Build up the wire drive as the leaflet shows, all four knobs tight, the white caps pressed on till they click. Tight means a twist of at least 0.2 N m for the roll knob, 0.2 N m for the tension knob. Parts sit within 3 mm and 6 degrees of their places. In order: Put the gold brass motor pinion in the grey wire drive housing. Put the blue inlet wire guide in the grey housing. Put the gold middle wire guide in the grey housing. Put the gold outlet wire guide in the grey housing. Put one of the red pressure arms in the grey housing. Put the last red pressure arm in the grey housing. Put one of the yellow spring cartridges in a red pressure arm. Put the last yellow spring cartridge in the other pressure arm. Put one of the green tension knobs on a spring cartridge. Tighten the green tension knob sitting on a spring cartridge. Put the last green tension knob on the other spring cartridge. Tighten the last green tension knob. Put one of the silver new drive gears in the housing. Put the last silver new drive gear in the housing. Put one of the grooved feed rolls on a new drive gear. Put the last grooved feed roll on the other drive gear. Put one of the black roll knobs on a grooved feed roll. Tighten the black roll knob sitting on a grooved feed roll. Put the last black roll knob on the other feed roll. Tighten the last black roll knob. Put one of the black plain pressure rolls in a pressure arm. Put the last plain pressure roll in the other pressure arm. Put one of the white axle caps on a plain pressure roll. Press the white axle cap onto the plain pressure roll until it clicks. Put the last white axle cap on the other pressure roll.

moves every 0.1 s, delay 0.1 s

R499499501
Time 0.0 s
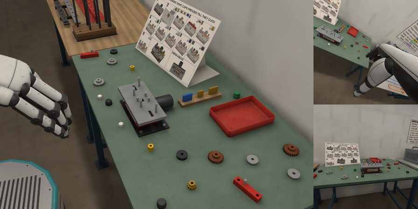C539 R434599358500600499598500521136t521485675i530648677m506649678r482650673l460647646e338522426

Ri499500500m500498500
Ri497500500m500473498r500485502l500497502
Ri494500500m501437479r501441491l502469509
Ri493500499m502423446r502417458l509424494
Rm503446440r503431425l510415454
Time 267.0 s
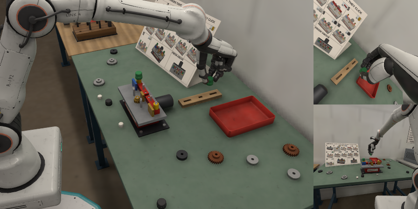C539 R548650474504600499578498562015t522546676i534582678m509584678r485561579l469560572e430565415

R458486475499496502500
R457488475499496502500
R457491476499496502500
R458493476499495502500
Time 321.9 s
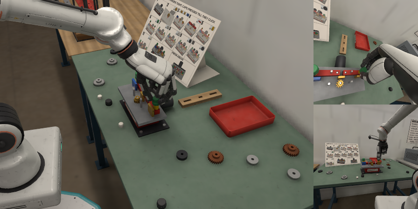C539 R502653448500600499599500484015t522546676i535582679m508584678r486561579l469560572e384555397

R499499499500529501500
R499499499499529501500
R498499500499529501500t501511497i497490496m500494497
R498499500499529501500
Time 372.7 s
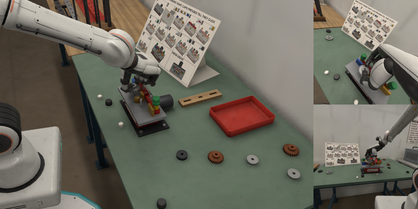C539 R482660473484597516567499574006t525546655i526584657m509563589r486561580l469559573e387554399

hold
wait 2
R500501499
R500504499
R500506499
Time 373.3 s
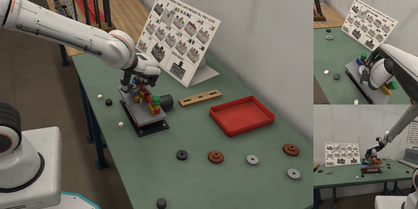C539 R482660473484597516567499574006t525546655i526584657m509563589r486561580l469559573e387554400

R500506500
R500505500
R500504499
R500502499
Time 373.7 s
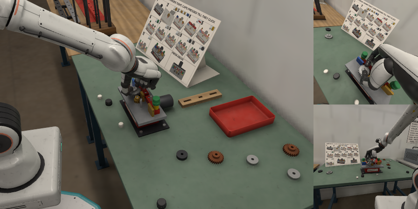C539 R482663473484597516567499574006t525546655i526584657m509563589r486561580l469559573e389554400

hold
hold
R500500500
R500501500
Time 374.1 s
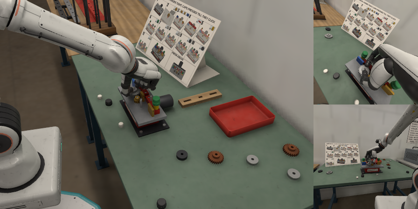C539 R482664473484597516567499574006t525546655i526584657m509563589r486561580l469559573e389554400

R500502500
R500502499
hold
hold
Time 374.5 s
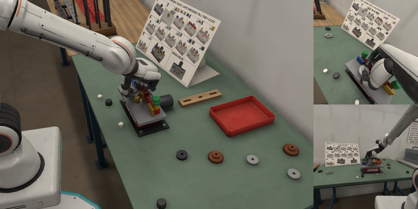C539 R482665473484597516567499574006t525546655i526584657m509563589r486561580l469559573e390554401

hold
R500500500t501505498i501495498
Rt500499500i500499500
Ri500501500
Rt500498500i500502500
Rt500497500i500504500
Rt500496500i499505500m500500502r500499501l500499501
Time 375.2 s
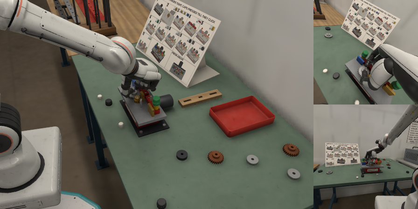C539 R482665474484597516567499574007t525545655i526584657m509563589r486561580l469559573e390554401

Ri499506500m500499508r500497504l501497504
Rt500499500m500497510r500498504l500499504
Rm499498510r500498509l501498507
Rm499500508l501499506
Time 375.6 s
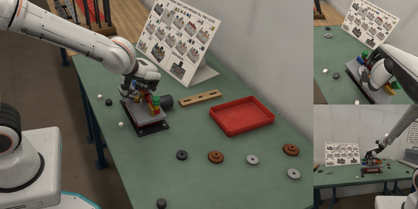C539 R482665474484597516567499574013t525542655i525591657m509562596r486559583l469557576e390554401

R499499499r500499504l501500504
Rr500500503l501500502
R500498499m500500502r500500503l500500503
Rr500500503l500500502
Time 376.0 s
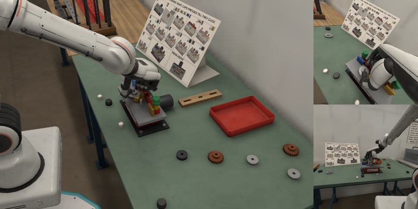C539 R482665473484597516567499574013t524542655i525592657m509562604r486558590l469556582e390554401

Rr500500502l500499502
hold
hold
R499493499
R497485499
